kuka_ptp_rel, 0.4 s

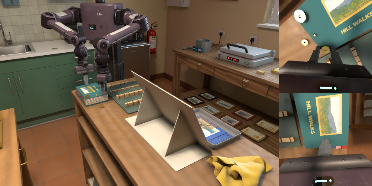R joints 90 2 -109 83 -62 -3 121, 467 83 64, 11 13 -99, 77 -64 0, 0. L joints 89 41 -106 80 -72 2 51, 541 256 66, 0 0 -100, -98 -21 0, 33. Torso joints 827. Base. Camera 1550 837 603, -85 -30 -43, -33 94 0

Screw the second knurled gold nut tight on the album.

R: PTP_REL {A1 0.09, A2 0.05, A3 0.07, A4 0.09, A5 -0.08, A6 0.05, A7 0.04}
L: PTP_REL {A1 0.26, A2 -0.05, A3 -0.19, A4 0.12, A5 -0.10, A6 0.14, A7 22.95}
L: GRIP(14.2)
SET_torso({t1 -0.9})
